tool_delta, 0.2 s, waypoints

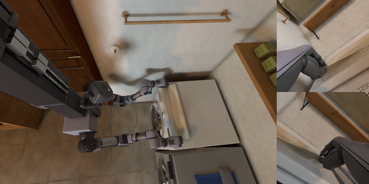R 372 1026 68, 73 68 7, 68 -73 7, 0, tips 17 45 121, 21 57 125, 5 46 125, -11 44 119, -28 49 109. L 314 1025 528, 73 68 7, -68 73 -6, 0, tips 14 -40 123, 21 -50 125, 5 -48 124, -11 -47 122, -28 -49 110. Base. Camera 1896, 4 91 42, 100 -4 0

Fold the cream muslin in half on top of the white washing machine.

R500500502499500500500t503530482i498479491m500489493r500499500l500500500 L500500502501500500500t506465480i498524487m500510495r500500500l500500500 B500500500
